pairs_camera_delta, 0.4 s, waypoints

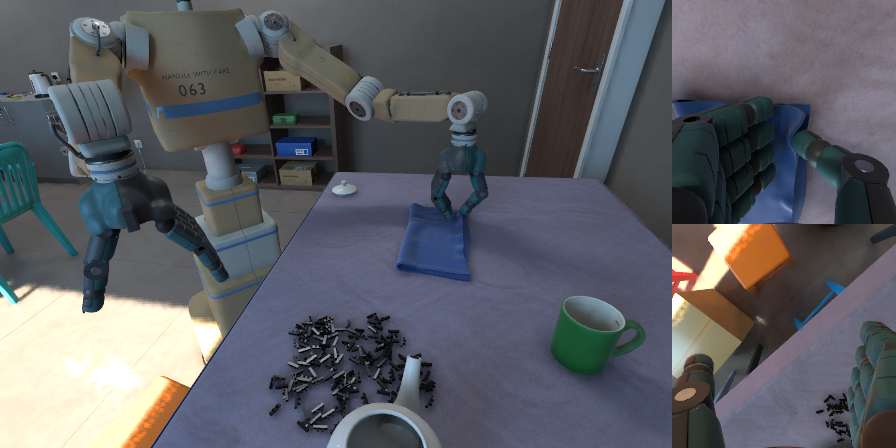R -298 86 576, 6 87 49, 86 -30 42, 156, tips 0 -96 181, 43 93 184, 14 93 184, -14 93 184, -43 93 184. L 336 -49 967, 7 88 48, 97 6 -24, 20, tips 0 24 180, 43 -22 183, 14 -22 183, -14 -22 183, -43 -22 183. Camera 490, -7 -87 -49

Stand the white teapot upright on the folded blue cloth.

R: position x=+0 y=+0 z=+0 | L: position x=+0 y=-14 z=-8 grip=+14 thumb thumb_x=+0 thumb_y=+8 thumb_z=+0 index index_x=+0 index_y=-6 index_z=+0 middle middle_x=+0 middle_y=-7 middle_z=+0 ring ring_x=+0 ring_y=-7 ring_z=+0 little little_x=+0 little_y=-6 little_z=+0
